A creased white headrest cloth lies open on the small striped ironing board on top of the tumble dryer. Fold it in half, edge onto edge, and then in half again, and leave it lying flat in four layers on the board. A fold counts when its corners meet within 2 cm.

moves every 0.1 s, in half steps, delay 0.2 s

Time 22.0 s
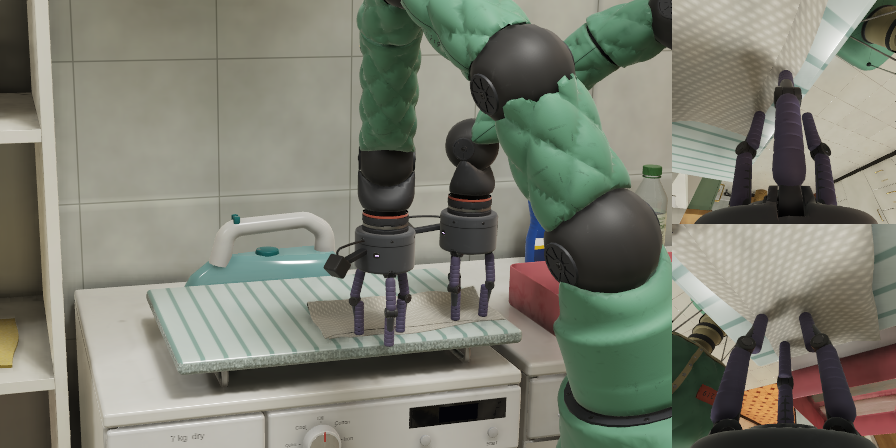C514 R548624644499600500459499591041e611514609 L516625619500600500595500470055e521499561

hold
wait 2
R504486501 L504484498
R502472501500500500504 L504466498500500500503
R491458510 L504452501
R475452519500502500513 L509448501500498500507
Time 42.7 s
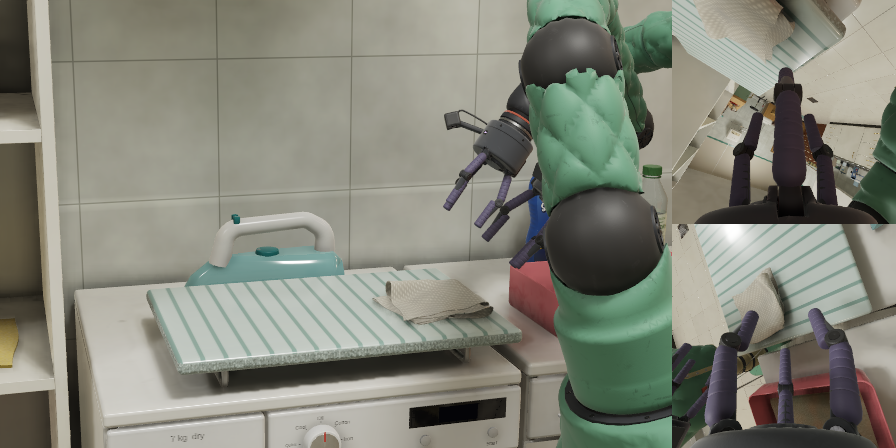C514 R549593682445579472461505592062e630523628 L560597633438577487578559478061e563497580

R504482498
hold
hold
L501496498500500500500
hold
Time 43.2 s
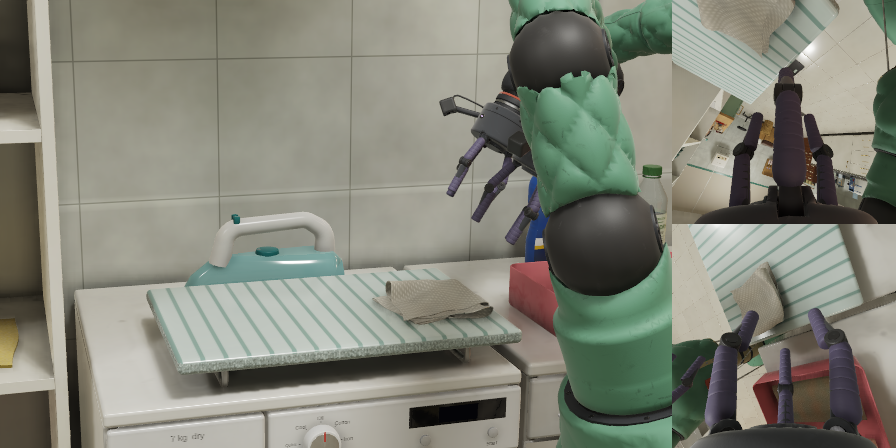C514 R550590683451583475461505592062e629521627 L558591630449585488585548480061e557491571

hold
hold
R506498492503496499500 L469500499507492490500
R510500485506492499497 L439504497514482483500
R515502478509490497500 L413506497518476476500
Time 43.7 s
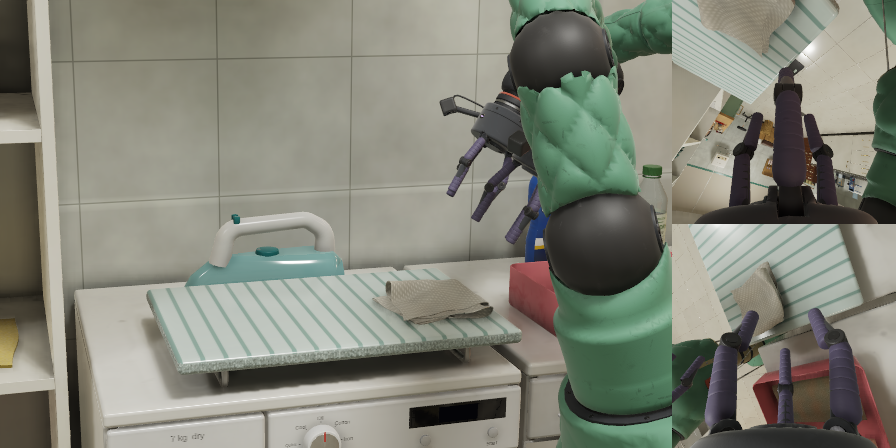C514 R550590682451583475461505592062e629520627 L557591630450586489586548480061e556491570

R512504475512488496495 L408508496520474475500
R513504473513486495500 L410508502518472476500
R513506473513486495500 L416510503516472477500
R513508470512484493497 L421510509515472478500
R513510470513484492495 L426510513513472480500
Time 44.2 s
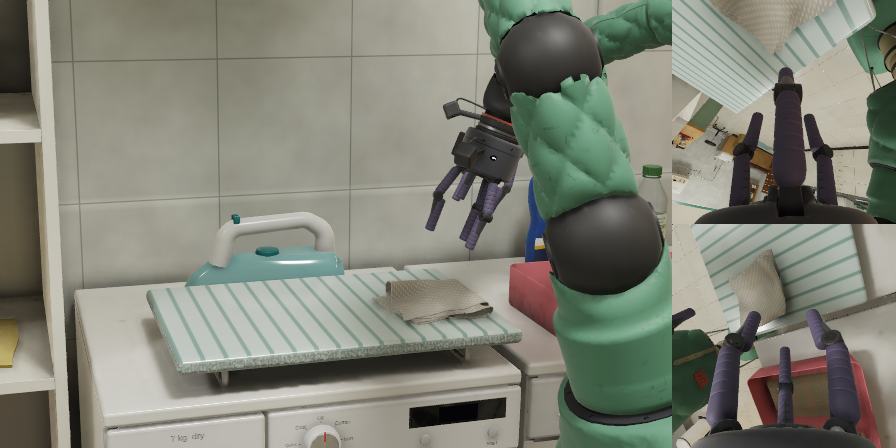C514 R553591678455587478453499588057e631515623 L538593630468594492595532503061e542489562

R512512467513482492500 L432512515512472482500
R512512467514482493497 L440514517511472483500
R512514465514480493500 L447516522510472485500
R510514463516478491500 L453516526509472487500
R510516461517478490500 L461516529508470488500
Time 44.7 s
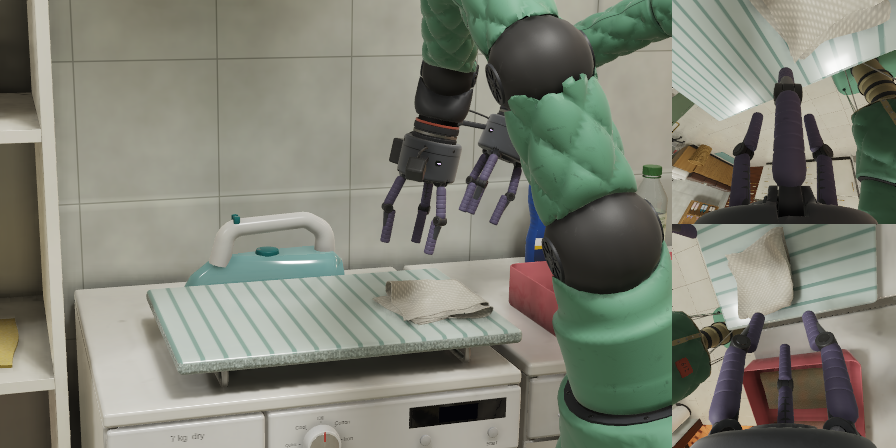C514 R555594671462591481442493581049e632510620 L524597634483598496595518525061e533492561

R506518458515476488494 L466518533508470488500
R500518457515476488500 L469520535507470490500
R494522452515474488497 L470522538507472490500
R486528445516472487500 L470522540506472492500
R480528443516470487496 L471524543506470492500
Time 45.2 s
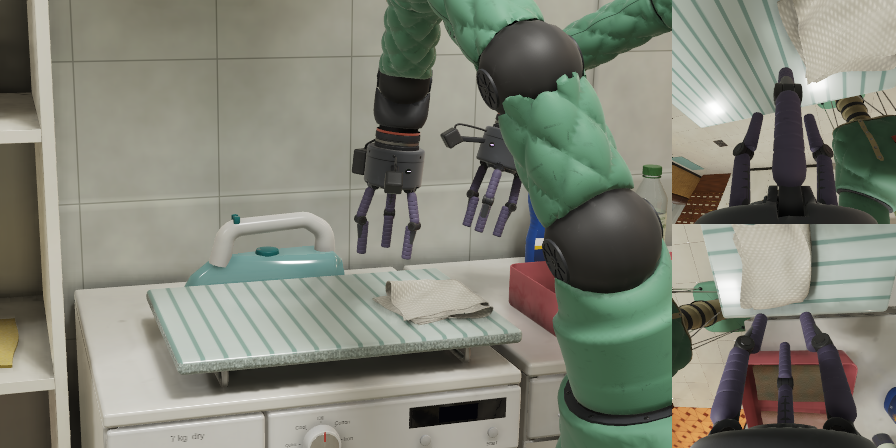C514 R555599663473595486428490569039e630506615 L516601641492600498588508546061e528497566

R477532438517468485500 L471524546504470493500
R472534438516466484496 L475526548504470493500
R468538433517464482500 L475528551503472495500
R465540430515462481495 L477530552503470495500
R462542428516462480500 L477532555502470497500
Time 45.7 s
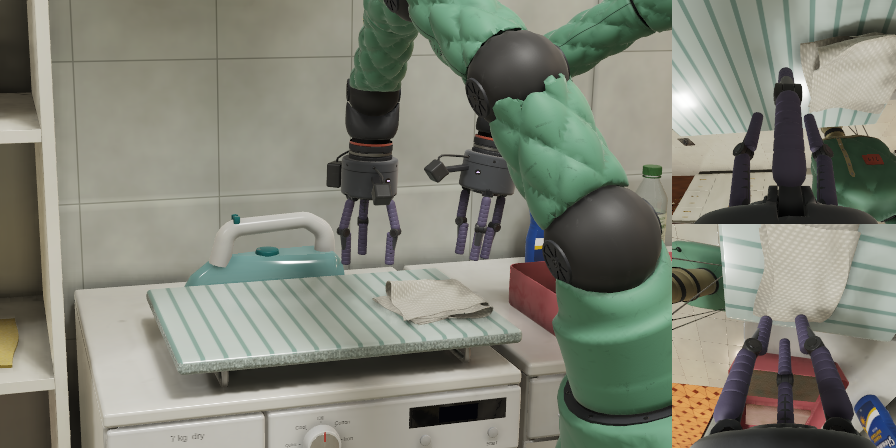C514 R550606650486599493413491548031e622506610 L510607652498600499577502564061e525505575

R463540429513462480500 L482530555502472497500
R474528449510474485500 L489520538501482498500
R487512472504486493500
hold
hold
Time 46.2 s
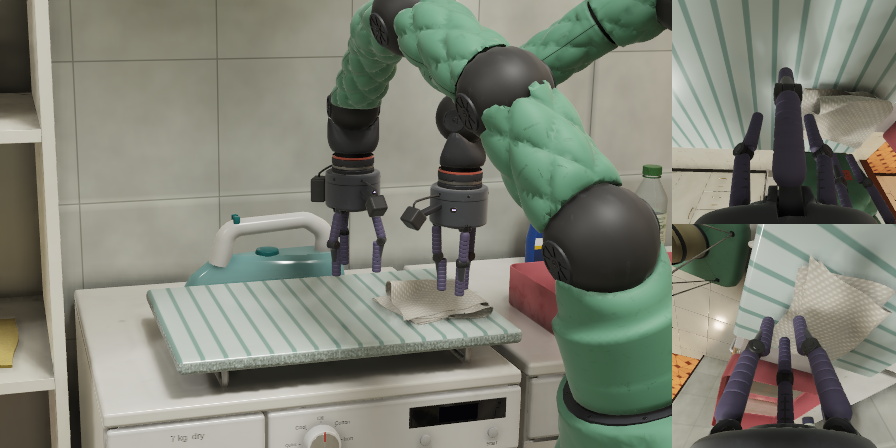C514 R542614638500600500404500527026e611508604 L505613661501600500565500576061e523514584

L503496499
hold
R504506501 L503508499
R505520503500504500500 L508524498501498503500
R508536503 L511542498
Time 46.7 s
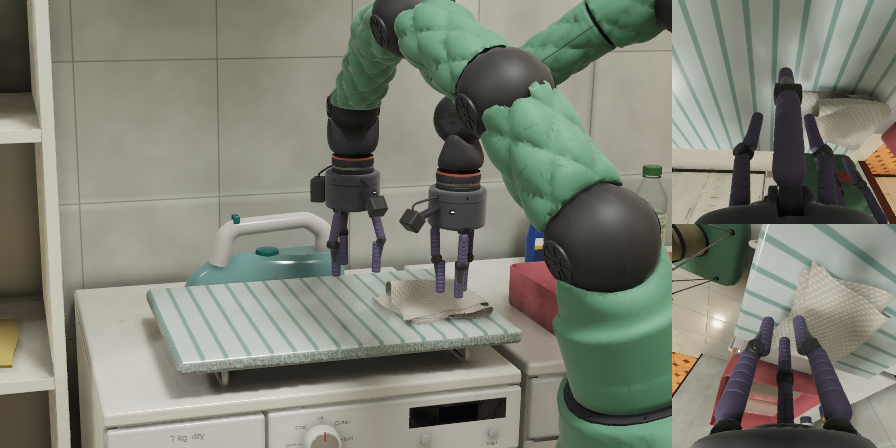C514 R543615638499600500404499526026e610508604 L506614662501600500565500576061e523515584

R505546503 L511554498
R504546501 L506552499
R503538499 L504540498
R502522497 L503524499
R502510497
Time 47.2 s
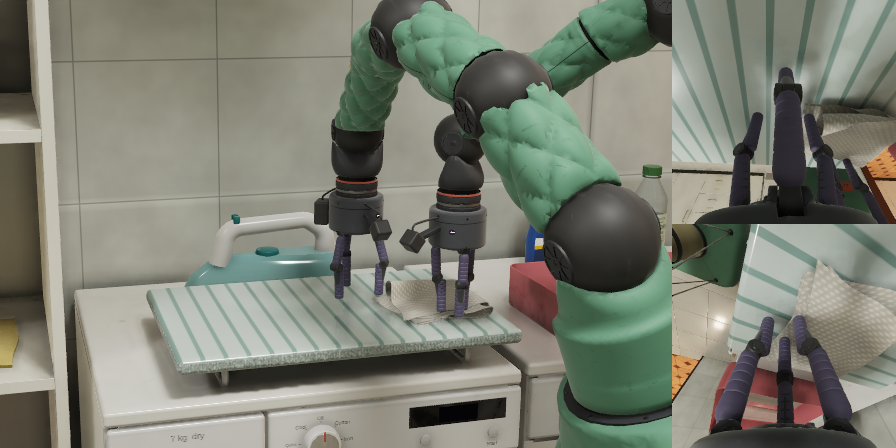C514 R543623639500600500404500528026e608513606 L507624661500600500564500577061e522519586

R505504496
R507504497499496497500
R512504496499492497500
R515504496498490499500
R518504495498488499500
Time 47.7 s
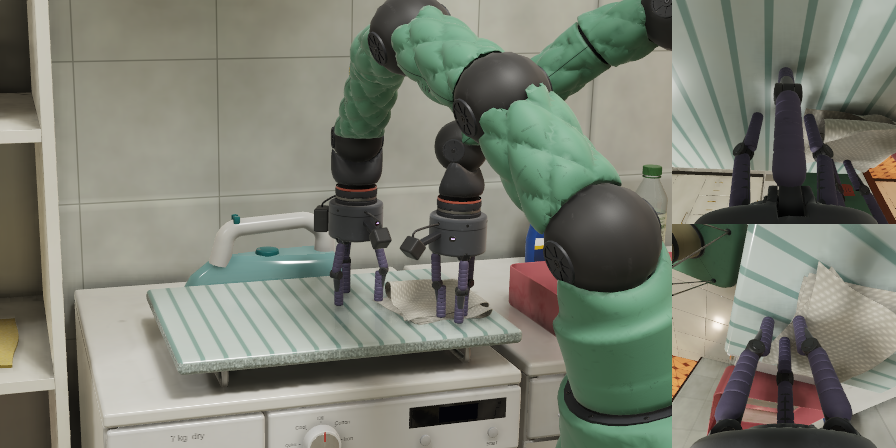C514 R543624639500600501403500526026e608513606 L507625662500600500564500577061e522520587

R518504495498490499500
R515504496
R511504498498496499500
hold
hold
